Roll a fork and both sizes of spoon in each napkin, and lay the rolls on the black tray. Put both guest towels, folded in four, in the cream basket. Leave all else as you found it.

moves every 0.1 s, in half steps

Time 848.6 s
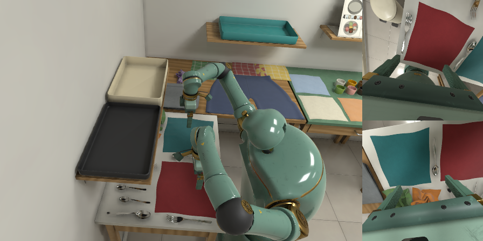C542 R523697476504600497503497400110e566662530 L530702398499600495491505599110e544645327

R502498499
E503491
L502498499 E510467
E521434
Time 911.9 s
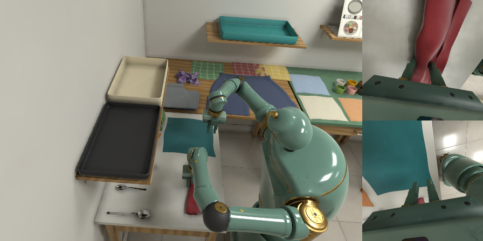C542 R555724482503600503600497492022e593688539 L531749415495600502600505498036e541683345

L502498500500500500496
hold
L500500500500500500496
hold
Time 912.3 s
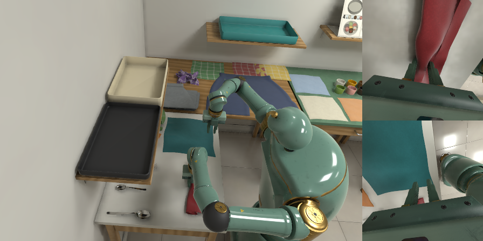C542 R555724482503600503600497492022e593688539 L531749415495600502600505498028e541683345

L502500500500500500496
hold
L500498500500500500496
hold
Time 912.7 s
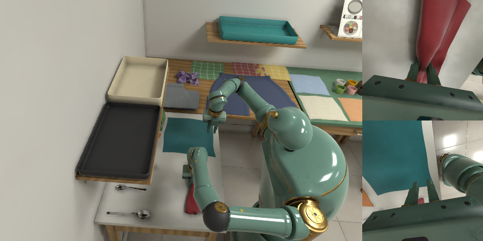C542 R555724482503600503600497492022e593688539 L531749415495600502600505498020e541683345

L500500500500500500496
hold
L502500500500500500496
hold
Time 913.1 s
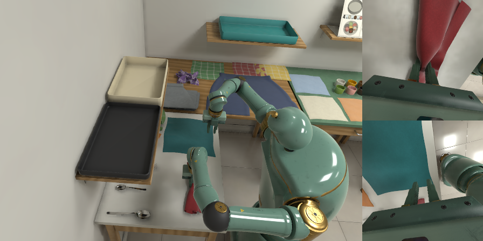C542 R555724482503600503600497492022e593688539 L531749415495600502600505498014e541683345

L500500498500500502496
hold
L502500500500500500497
L502500500
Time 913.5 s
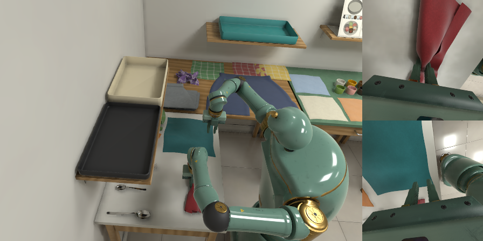C542 R555724482503600503600497492022e593688539 L531749415495600502600505498011e541683345

hold
hold
hold
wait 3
L500496500
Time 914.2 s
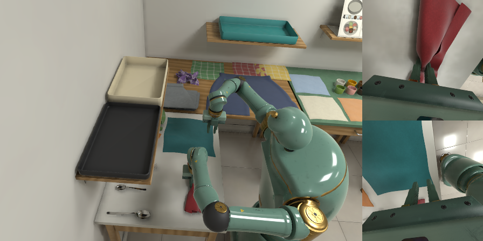C542 R555724482503600503600497492022e593688539 L531749415495600502600505498011e541683345

L502490498
L502482498
L504474500500500500497
L502470500
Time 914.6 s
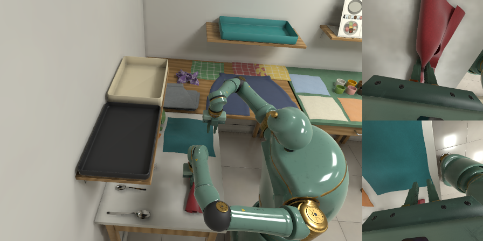C542 R555724482503600503600497492022e593688539 L531745415495600502600505498009e542681344

L502466498
L500458498
L500452498
L502450500
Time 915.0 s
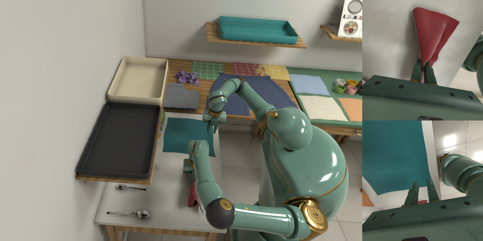C542 R555724482503600503600497492022e593688539 L531738414495600502600505498008e543676344

L500450498500500500497
L500460498
L500472500
hold
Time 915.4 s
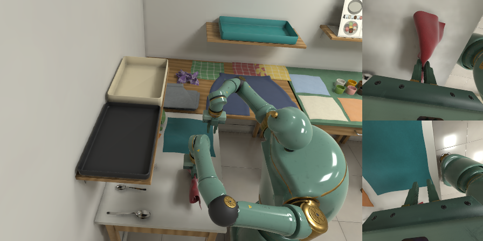C542 R555724482503600503600497492022e593688539 L531729414495600502600505498007e544671344

hold
hold
hold
hold
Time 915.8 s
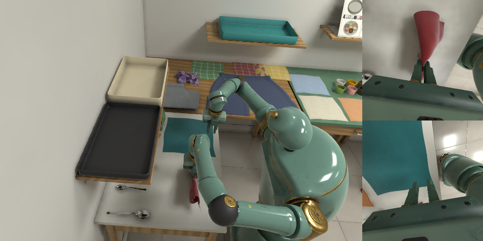C542 R555724482503600503600497492022e593688539 L531729414495600502600505498007e544670344

hold
hold
hold
hold
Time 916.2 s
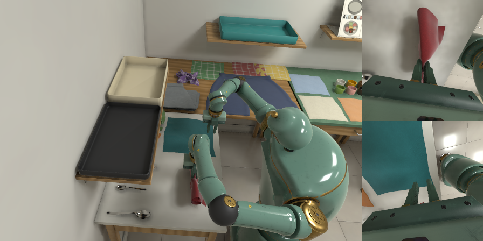C542 R555724482503600503600497492022e593688539 L531729414495600502600505498007e544670344

hold
hold
hold
hold
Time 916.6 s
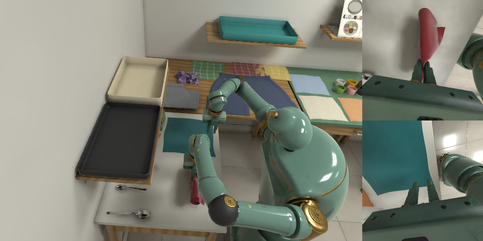C542 R555724482503600503600497492022e593688539 L531729414495600502600505498006e544670344

hold
hold
hold
hold
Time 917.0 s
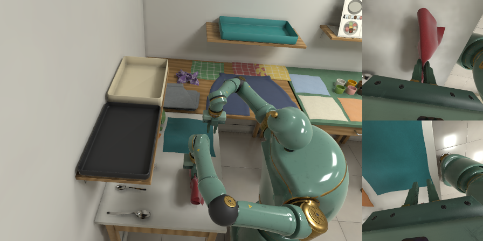C542 R555724482503600503600497492022e593688539 L531729414495600502600505498006e544670344

hold
hold
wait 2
L500496500506500500500
L498496500514500499500
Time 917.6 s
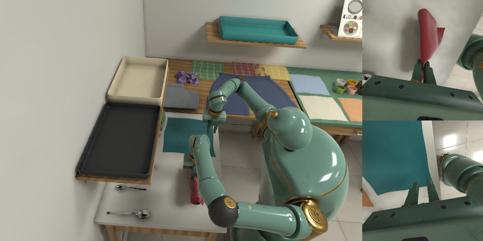C542 R555724482503600503600497492022e593688539 L531729414495600505600505498006e544671343

L496500500522500499500
L492502498528500500500
L490502499532500498500
L492502498534500498500
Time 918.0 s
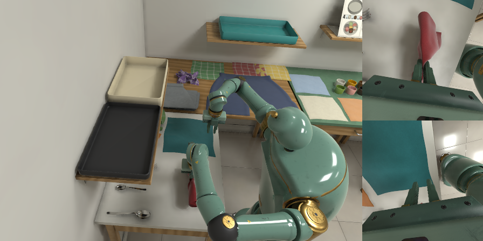C542 R555724482503600503600497492022e593688539 L529730414496597522600505499006e544678333

L494500500526500498500
L496498500518500499500
hold
L500498500504500500500
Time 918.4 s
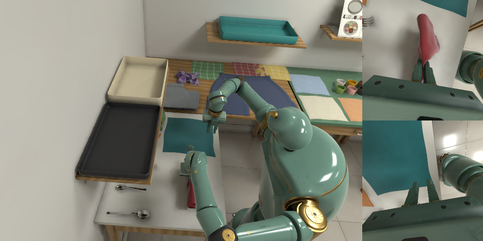C542 R555724482503600503600497492022e593688539 L528730414497593536600504500006e544684326

hold
hold
hold
hold
